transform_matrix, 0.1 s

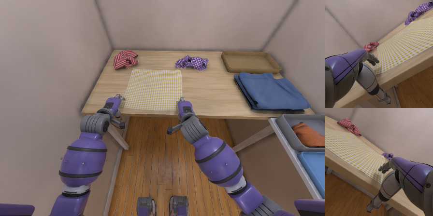R 484 -91 814, 36 0 -93, 93 0 36, 96, tips 15 -11 123, 24 105 125, 7 106 126, -10 40 66. L 505 217 814, 36 1 -93, -93 0 -36, 96, tips 15 11 123, 23 -105 124, 6 -105 125, -10 -40 66. Base. Head 0 54. Camera 154 0 1318, 58 0 -81, 0 -100 0
right matrix: -0.005 0.934 0.358 0.484 1.000 0.005 0.001 -0.091 -0.001 0.358 -0.934 0.814; gripper: 0.096; thumb: 0.015 -0.011 0.123; index: 0.024 0.105 0.125; middle: 0.007 0.106 0.126; ring: -0.010 0.040 0.066
left matrix: 0.004 -0.933 0.361 0.505 -1.000 -0.002 0.006 0.217 -0.005 -0.361 -0.933 0.814; gripper: 0.096; thumb: 0.015 0.011 0.123; index: 0.023 -0.105 0.124; middle: 0.006 -0.105 0.125; ring: -0.010 -0.040 0.066
base: 0.000 0.000 0.000
head: 0.000 0.950

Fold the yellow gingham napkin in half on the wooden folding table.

right matrix: -0.003 0.934 0.358 0.484 1.000 0.003 0.000 -0.091 -0.001 0.358 -0.934 0.812; ring: -0.010 0.040 0.065
left matrix: 0.004 -0.933 0.361 0.505 -1.000 -0.002 0.006 0.217 -0.005 -0.361 -0.933 0.812; thumb: 0.015 0.010 0.123; index: 0.023 -0.104 0.125; ring: -0.010 -0.040 0.065
